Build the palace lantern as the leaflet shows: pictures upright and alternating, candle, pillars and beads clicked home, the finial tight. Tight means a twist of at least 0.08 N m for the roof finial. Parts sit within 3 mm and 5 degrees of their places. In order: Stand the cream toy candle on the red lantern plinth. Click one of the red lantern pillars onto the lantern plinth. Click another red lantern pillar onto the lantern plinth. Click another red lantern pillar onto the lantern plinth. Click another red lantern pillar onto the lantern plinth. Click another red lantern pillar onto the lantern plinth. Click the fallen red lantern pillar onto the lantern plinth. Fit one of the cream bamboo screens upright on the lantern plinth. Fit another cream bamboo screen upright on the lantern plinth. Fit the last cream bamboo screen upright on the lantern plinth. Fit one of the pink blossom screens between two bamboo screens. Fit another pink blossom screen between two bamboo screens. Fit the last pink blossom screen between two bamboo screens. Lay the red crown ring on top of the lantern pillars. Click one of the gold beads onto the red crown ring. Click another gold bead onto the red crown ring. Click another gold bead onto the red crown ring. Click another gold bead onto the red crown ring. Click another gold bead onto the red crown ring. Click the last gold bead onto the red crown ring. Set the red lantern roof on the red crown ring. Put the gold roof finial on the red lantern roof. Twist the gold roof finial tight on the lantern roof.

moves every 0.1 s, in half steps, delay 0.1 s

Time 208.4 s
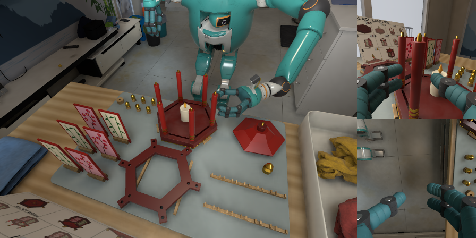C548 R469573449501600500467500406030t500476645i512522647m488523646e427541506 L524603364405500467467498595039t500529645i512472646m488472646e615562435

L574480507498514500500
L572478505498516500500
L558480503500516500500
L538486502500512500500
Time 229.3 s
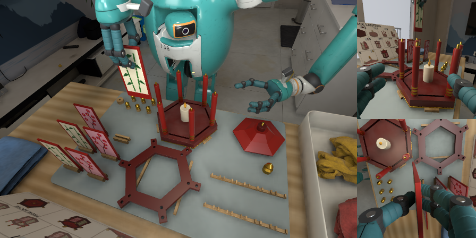C548 R469552352498600496466496406000t500492645i512508646m488508646e413509401 L545598368402500481481500598089t500554645i512447646m488447647e619525389

R594506491
R584506491
R568506493
R538510496
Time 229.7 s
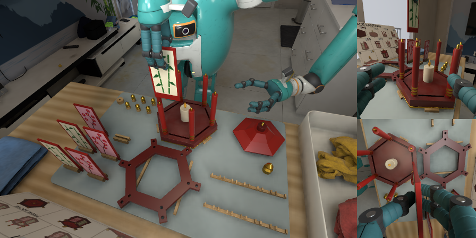C548 R487553351498600496466496406000t500492645i512508646m488508646e428509397 L545598368402500481481500598089t500554645i512447646m488447647e619525389

R514514500
R502510500
hold
hold
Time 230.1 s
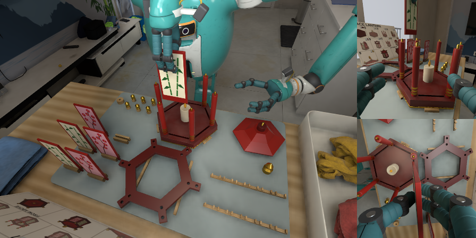C548 R488555351499600495466495406000t500492645i512508646m488508646e430510396 L545598368402500481481500598089t500554645i512447646m488447647e619525389

hold
R498506500498500500500e494494504
R496512502496500500500
R496528502
R496548500498500500500
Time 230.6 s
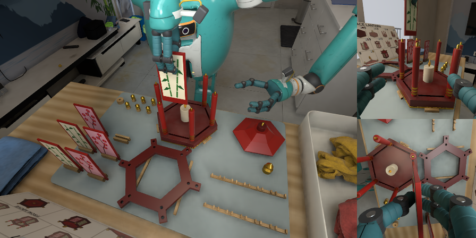C548 R488557351498600494466493406000t500492645i512508646m488508646e428510396 L545598368402500481481500598089t500554645i512447646m488447647e619525389

R498564500
R500572500
R502576500
R502578500
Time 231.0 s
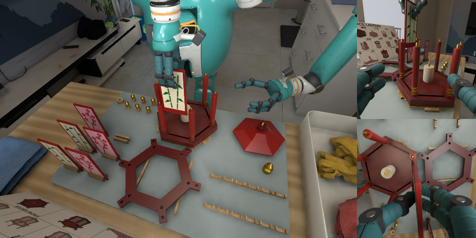C548 R488569351498600493466493406000t500492645i512508646m488508646e426516395 L545598368402500481481500598089t500554645i512447646m488447647e619525389

R500580500
R498576500t500524486i500479489m500480489e498534496
R498560500
R500540500
